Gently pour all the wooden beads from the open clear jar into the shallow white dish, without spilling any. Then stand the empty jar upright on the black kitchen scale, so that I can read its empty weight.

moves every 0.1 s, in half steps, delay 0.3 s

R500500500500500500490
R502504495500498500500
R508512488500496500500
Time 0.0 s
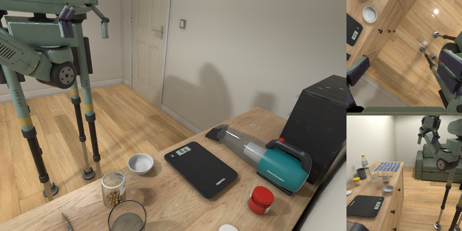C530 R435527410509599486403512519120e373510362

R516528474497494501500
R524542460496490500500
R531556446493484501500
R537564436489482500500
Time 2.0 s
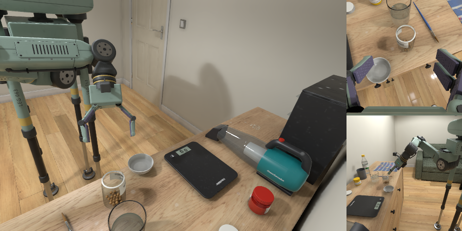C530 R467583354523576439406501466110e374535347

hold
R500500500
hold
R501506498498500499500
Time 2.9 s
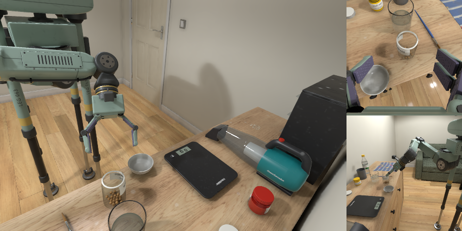C530 R469587351525570433406500465110e376537346

R511556455471506491500
R512552453471506491500
R511542455477506492500
R512532459487504494500
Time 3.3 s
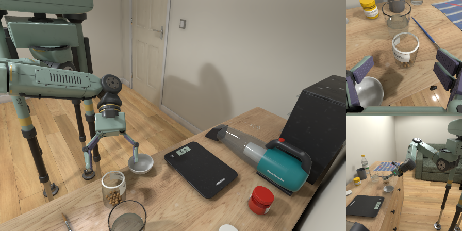C530 R471598344525556421405500470110e381539345

R508522468495502498500
R506514476
R505510485
hold
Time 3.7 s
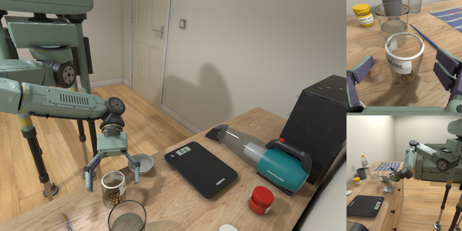C530 R473606335524544414404500473110e388544343

hold
hold
R500498500500500500460
R500500500500500500460
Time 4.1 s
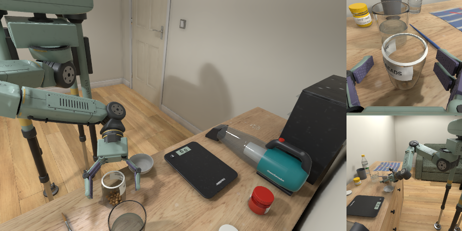C530 R474608332524544413404500473110e388546342

R500500500500500500460
R500500500500500500460
R500500500500500500460
R500500500500500500460
R500500500500500500460
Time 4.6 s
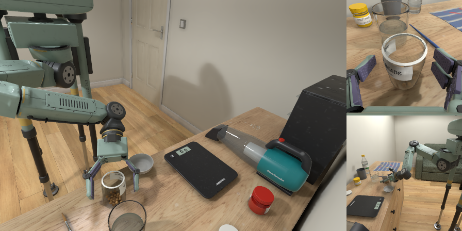C530 R474608332524544413404500473099e388546342

R500500500500500500468
hold
hold
hold
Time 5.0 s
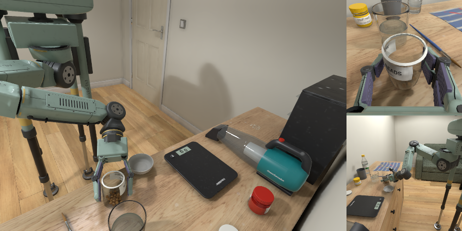C530 R474608332524544413404500473063e388546342

hold
R500498500
R501488503501500498500
R504476506504500495500
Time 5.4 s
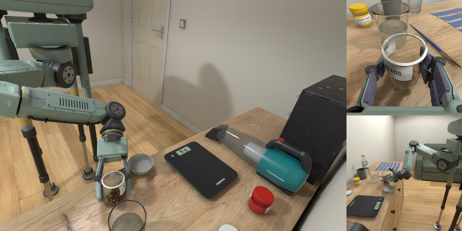C530 R474608332524544413404500473058e388546342

R510470513509500489500e483488503
R513470519515502481500e478496501
R517472525520502474500
R521474531524502471500
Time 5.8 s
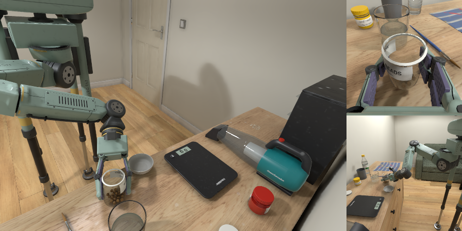C530 R474606333525545414404502473057e387545342

R524476535526504472500
R526478540527504473500
R531482544527506473500
R532484547527506475500
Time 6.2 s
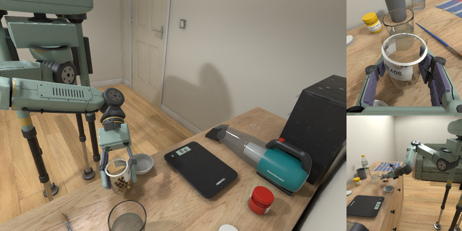C530 R478600338532551420405521476057e383546343

R533486548527506475500e522528495
R533488550528506475500
R535490550530506476500
R535494550529508478500
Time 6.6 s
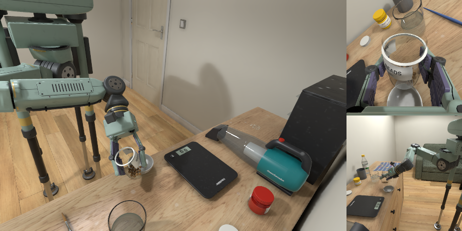C530 R484596347539559429410542486057e384553341

R533496550529508480500
R531498549530508481500
R530500546531510479500
R529502543533510480500
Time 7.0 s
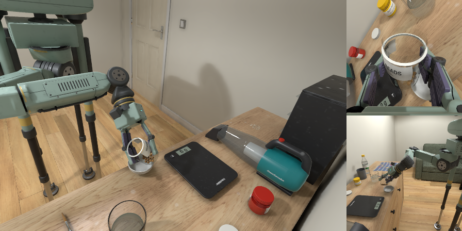C530 R491594357546565440419558501057e390560340

R526504540532510482500
R523506537531510483500
R521510531533510484500
R517510525532510486500
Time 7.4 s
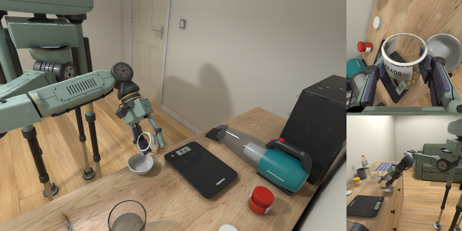C530 R497594366552570452428567520057e396568340

R512512518532510488500
R508512512526508490500
R502508505519506491500
R501506503513504495500e488514501
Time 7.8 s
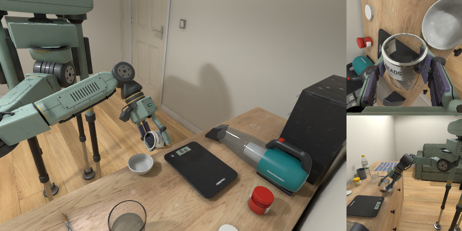C530 R501595373557574465438567541057e399578341

hold
hold
hold
hold
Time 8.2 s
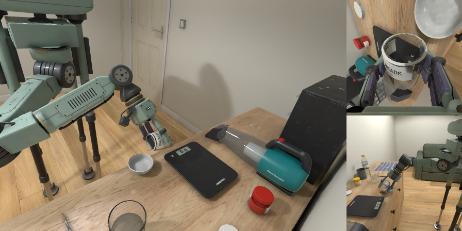C530 R502597375560575473444564553057e397584341

hold
R498504499502500496500
R498508499506500492500
R496516498511500485500
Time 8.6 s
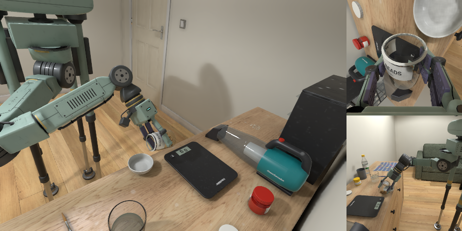C530 R502597375560575474444563554057e397584341

R496520498518500479500
R495518496520500474500
R494512495521500472500
R494506495521500472500
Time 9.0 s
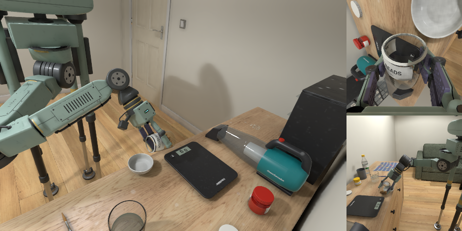C530 R502599374564573476448564557057e393589342

R494502495518500475500
R495498496516500479500
R495496498514500482500
R495496498513500486500e470532528
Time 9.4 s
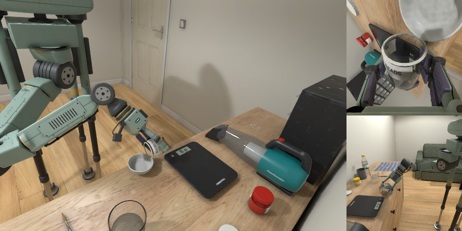C530 R501602374577563486460564566057e381605349

R495498496510500487500
R497498497508500488500
R497498497508500488500
R496498498507500490500
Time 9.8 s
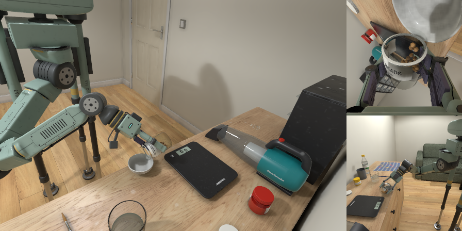C530 R499601373584553492468561573057e373616356

R496498498508500492500
R498498499508500492500
R497498497506500492500
R497498497506500492500
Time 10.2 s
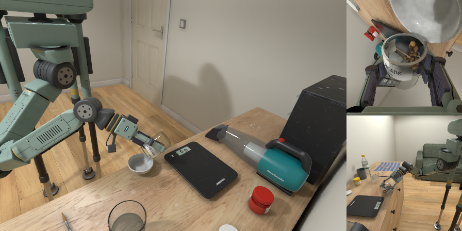C530 R499601372589546495473560576057e369621361

R497498497506500492500
R496496498506500492500
R496496498506500492500e486510516
R497496497506500492500
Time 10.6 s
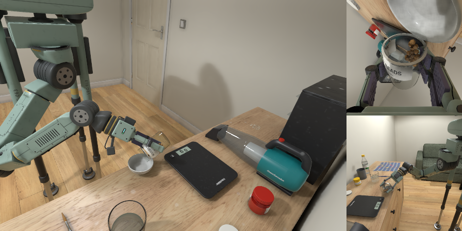C530 R498600372591541497477557579057e367625365

R497498497508500492500
R497498497508500492500
R496496498506500492500
R497496497506500492500
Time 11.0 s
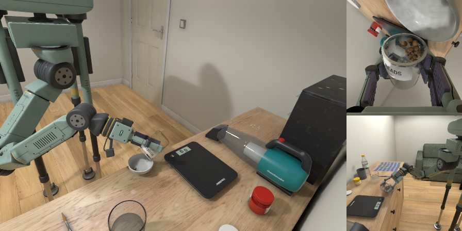C530 R498600371593536499480555581057e365627369

R496496498506500492500
R496498498506500492500
R496498498506500492500
R495496496506500492500
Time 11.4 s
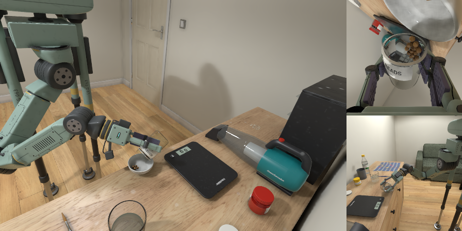C530 R497599371595531500483552584057e363630373

R495496496506500492500
R496496498506500492500
R498496499505500494500
R498498499503500497500
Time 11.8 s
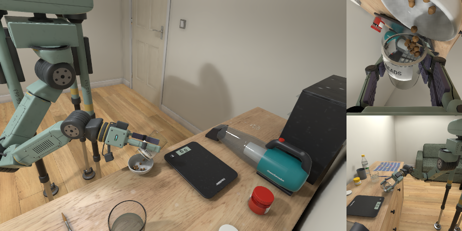C530 R496599370597526501486550585057e362633377

hold
hold
hold
hold
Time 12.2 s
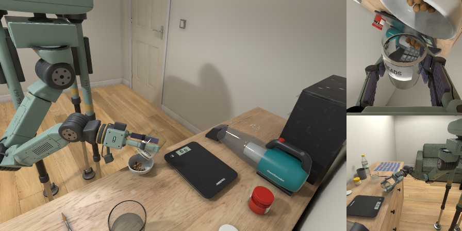C530 R496598370598521502488547587057e361635380

hold
hold
hold
hold
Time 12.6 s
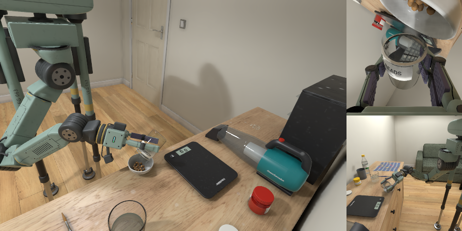C530 R495598370598521502488547587057e361635380

R500496500497498503500
R502490501491498505500
R503484499481496509500
R506482501475494513500
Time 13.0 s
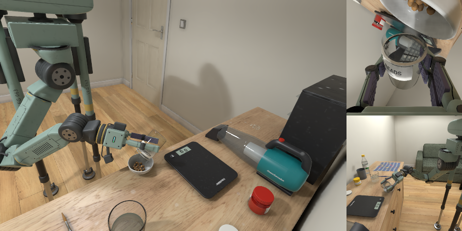C530 R495598370598521502488547587057e361635380

R512478499469494515500e513436427
R516476498466494518500e522426422
R521478496464492517500e528424427
R526480496464492517500
